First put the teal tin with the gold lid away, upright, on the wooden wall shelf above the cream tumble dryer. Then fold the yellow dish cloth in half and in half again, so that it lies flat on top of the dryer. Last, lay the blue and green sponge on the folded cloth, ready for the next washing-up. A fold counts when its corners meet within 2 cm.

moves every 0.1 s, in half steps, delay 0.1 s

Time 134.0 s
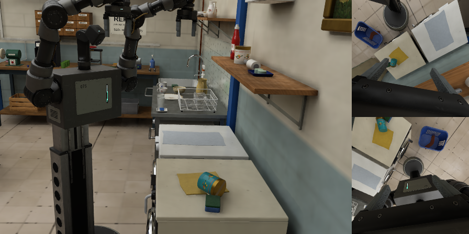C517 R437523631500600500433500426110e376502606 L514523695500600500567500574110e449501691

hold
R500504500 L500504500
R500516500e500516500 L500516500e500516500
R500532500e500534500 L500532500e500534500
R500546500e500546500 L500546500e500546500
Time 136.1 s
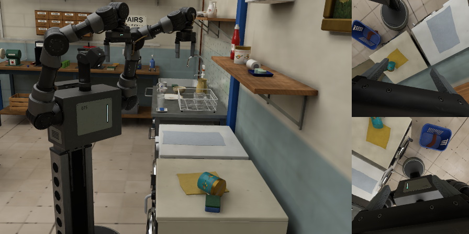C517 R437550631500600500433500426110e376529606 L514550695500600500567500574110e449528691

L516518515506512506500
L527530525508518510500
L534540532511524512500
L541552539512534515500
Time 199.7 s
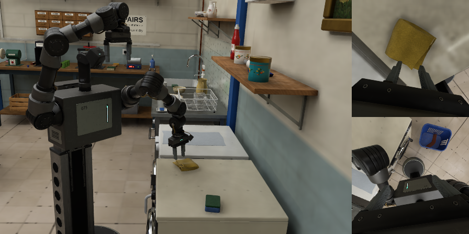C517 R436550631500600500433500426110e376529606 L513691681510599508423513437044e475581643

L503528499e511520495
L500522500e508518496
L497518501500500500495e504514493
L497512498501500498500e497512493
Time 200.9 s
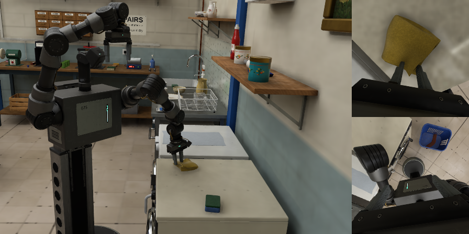C517 R436550631500600500433500426110e376529606 L512697680513599510424517437031e477580644

L497506498e493504493
L497506498501500498500e504490505
L497504498500500500495e513484516
L497504498501500498500
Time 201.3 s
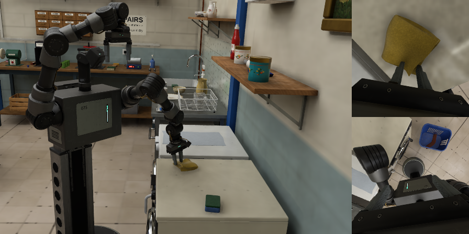C517 R436550631500600500433500426110e376529606 L512697679514598512424518437031e476580644

L498506499504500498500
L497504498504502498500e480516482
L497504498e487514487
Le496508492
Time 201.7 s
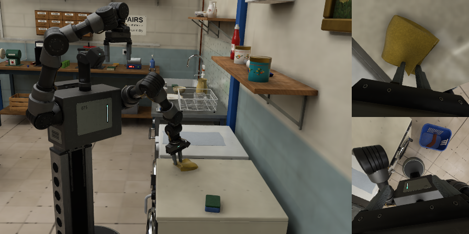C517 R436550631500600500433500426110e376529606 L512697679516598513424521438027e473580642

L500506500500500500497
L500506500500500500509
hold
hold
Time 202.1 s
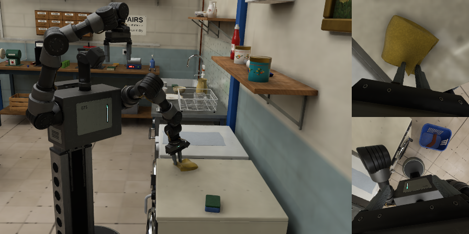C517 R436550631500600500433500426110e376529606 L512697679517598513425521438026e473580642

hold
hold
L498502499491500513500
L498502499482500524500
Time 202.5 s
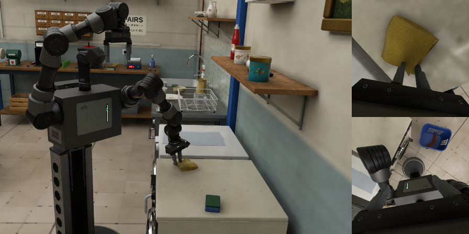C517 R436550631500600500433500426110e376529606 L511697679515598511424519438026e475579643

L500502500476500530500e585480568
L502498501477500528500e569492555
L499484502485500519500e533496529
L500470500495500508505e498492503
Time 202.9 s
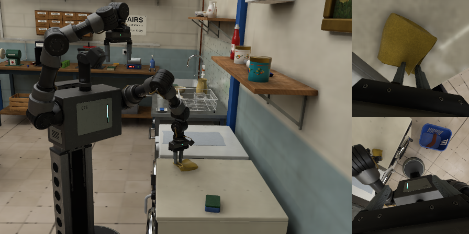C517 R437550632500600500433500426110e376529606 L512696679498600497423496436026e488576654

L498462499499502502500e478486493
L500462500501506498524e476478493
L499468504503512495500
L503474507507516493516
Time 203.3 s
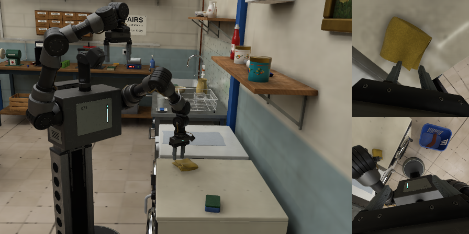C517 R436550631500600500433500426110e376529606 L512689679498600498420498440050e483573652

L501482506507514493500
L502488501504512493500
L500494500
L502498501501502498500
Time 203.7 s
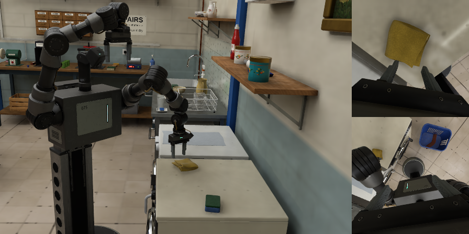C517 R436550631500600500433500426110e376529606 L512686680503600501416503446060e479572650

hold
hold
hold
L504502505498496503496
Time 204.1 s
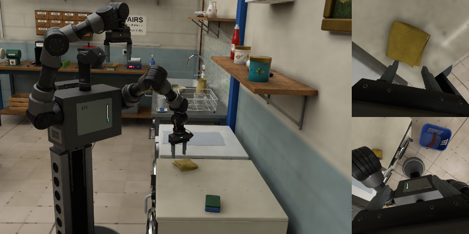C517 R437550631500600500433500426110e376529606 L512686680503600502416503446060e478572650

L508506513496492507490
L516510523491486511500
L520514528488480514487e567512547
L521514526487480516500e565524540
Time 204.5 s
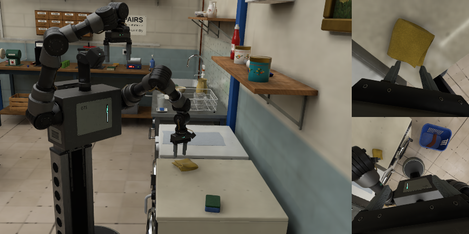C517 R436550631500600500433500426110e376529606 L515688684496600496421495439045e488572656

L516514520490482515500e552532527
L511522512495490508500e538534515
L506530506
L502532504
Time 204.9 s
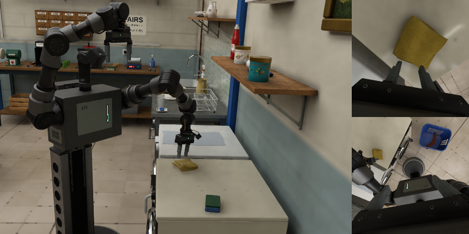C517 R437550631500600500433500426110e376529606 L518692687490599491427487433045e496579660

L501528503
L502524501
L500520500500500500504e505526492
L498512496501496498500e497520486
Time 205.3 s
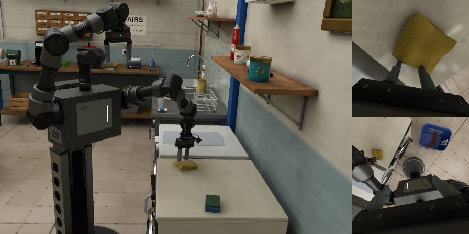C517 R437550631500600500433500426110e376529606 L518697687490599491427487433046e498584659

L498506496501494498507
L496506495501492498500
L498506496501492498505
L496506495503492499500
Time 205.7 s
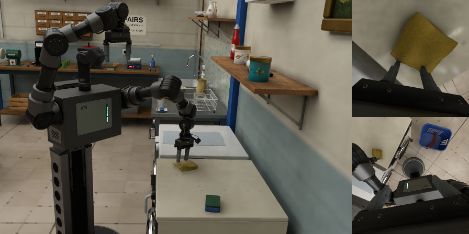C517 R436550631500600500433500426110e376529606 L517697686492599491430488430057e497584657

L497506493503492499505
L497506493503494499500
L498506496501494498500
L498506496500496500500
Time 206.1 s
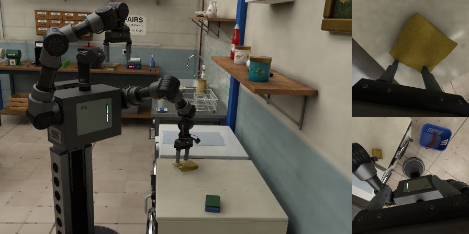C517 R436550631500600500433500426110e376529606 L517697685494600493433491427061e495584656

hold
hold
hold
L498490499
L497476498
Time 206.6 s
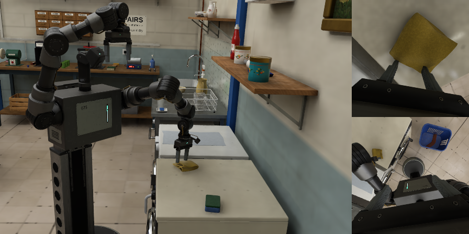C517 R436550631500600500433500426110e376529606 L517697685494600493434491426061e495584655

L494466501
L491464503501504498506
L484470506505512496500
L477478509506518494511
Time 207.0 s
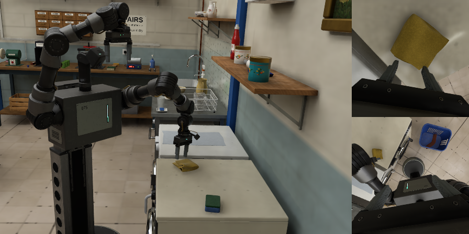C517 R437550631500600500433500426110e376529606 L515690686495600494431492428068e490579654

L476482511507522493500
L476486511507522493500
L480488508506518494500
L484492506505512496500
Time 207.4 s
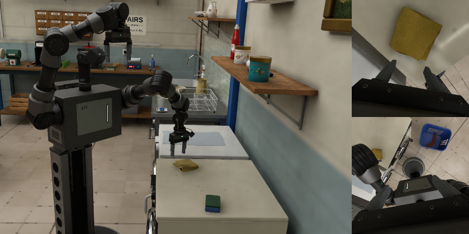C517 R437550631500600500433500426110e376529606 L510687688499600499421499438073e484577650

L492496504
L496500502500502500505
hold
L500500500
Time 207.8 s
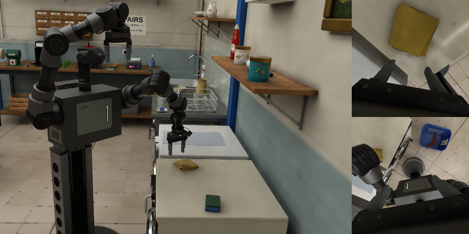C517 R437550631500600500433500426110e376529606 L509687688500600500420500441078e483577650

hold
hold
hold
L500500500500500500503
hold
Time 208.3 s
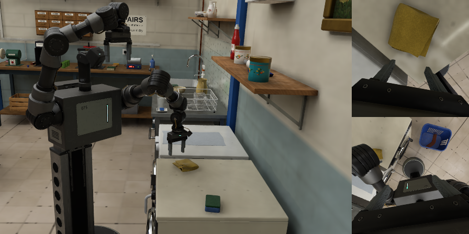C517 R437550631500600500433500426110e376529606 L509687688500600500420500441078e483577650

hold
L506504487503502495487
L513508477505502492500e472512474
L510508481505502492500e480498487
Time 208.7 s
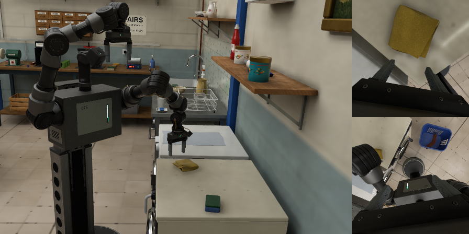C517 R437550632500600500433500426110e376529606 L510687686503600502419503441068e480578647

Le498478511
L501500498501500498489e506470520
L508508488506500494500e487490498
L516516475510502488500e467518471
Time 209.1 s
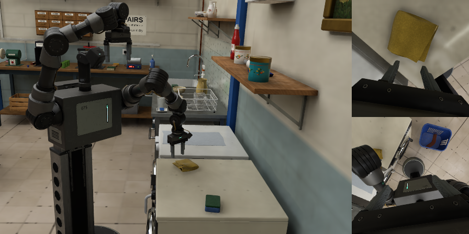C517 R437550632500600500433500426110e376529606 L512688684506600504419507441057e479574649

L514526471e470538461
L509532479503502495500e492538476
L503532492
L502528501
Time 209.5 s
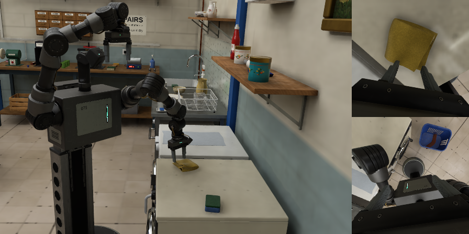C517 R436550631500600500433500426110e376529606 L513693680510599508419513443057e476580644

L501524503
L500520500500500500495
L497514498
L495508497501500498490
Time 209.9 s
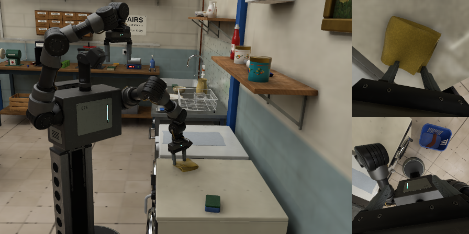C517 R436550631500600500433500426110e376529606 L514697680511599508419513443052e478584643

L493508496
L493508496500500500495
L493508496
L493508496500500500494
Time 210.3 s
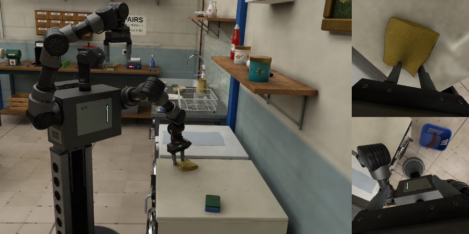C517 R436550631500600500433500426110e376529606 L513698680512599508419514443042e476584642

L492508495
L493508496503500499493
L493508496e495502497
L493508496e500496500
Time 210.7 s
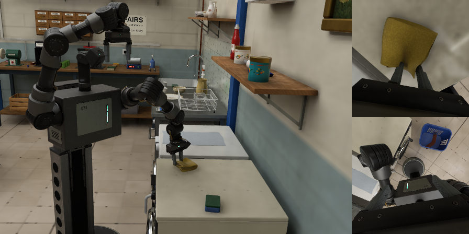C517 R436550631500600500433500426110e376529606 L512698679513599509419516443032e474585640

Le503496502
hold
hold
hold
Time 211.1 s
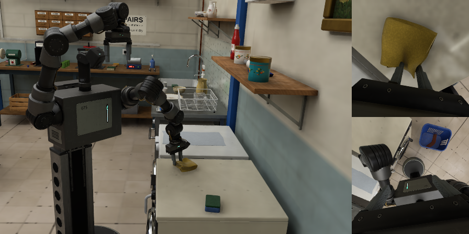C517 R436550631500600500433500426110e376529606 L511698678513599509420516443032e474584641

L497496498e503484507
L498482499e502466516
L499468502e498454521
L498462503500500500513e499448528
L495464508497500505500
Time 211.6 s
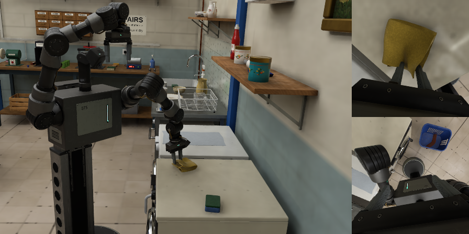C517 R437550631500600500433500426110e376529606 L511693679512599509419515443031e473576644

L492472512492498509531
L491478521491496513500
L492480523490496515512
L491484521491496513500
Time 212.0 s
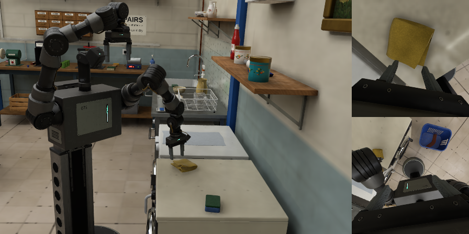C517 R436550631500600500433500426110e376529606 L510688681508600505419509441062e477570650

L493488514492498509500e523488527
hold
hold
hold
